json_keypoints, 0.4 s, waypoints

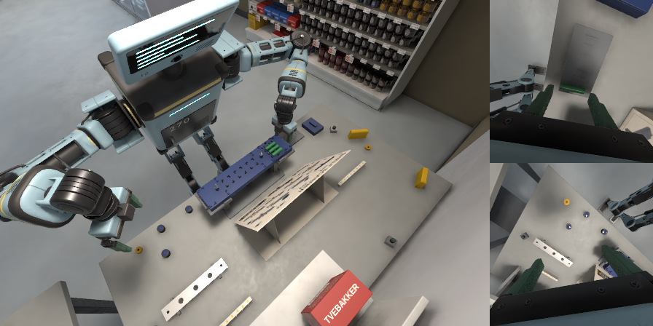R 426 -360 314, -1 0 -100, -78 62 1, 110. L 336 330 48, 1 1 -100, 100 4 1, 66. Base. Camera 798 -219 887, -47 31 -83, 64 77 -7
{"right": {"points": [426.3, -360.2, 433.5, 476.6, -400.2, 313.1, 374.7, -319.5, 314.0]}, "left": {"points": [335.1, 328.7, 167.7, 378.6, 331.5, 48.0, 293.0, 327.9, 47.5]}, "base": [0.0, 0.0, 0.000]}

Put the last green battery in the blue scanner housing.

{"right": {"points": [426.3, -360.2, 433.6, 476.6, -400.2, 313.2, 374.6, -319.5, 314.0]}, "left": {"points": [337.3, 330.2, 149.3, 381.0, 332.8, 29.6, 295.3, 329.7, 29.0]}, "base": [-0.1, -0.1, 0.000]}
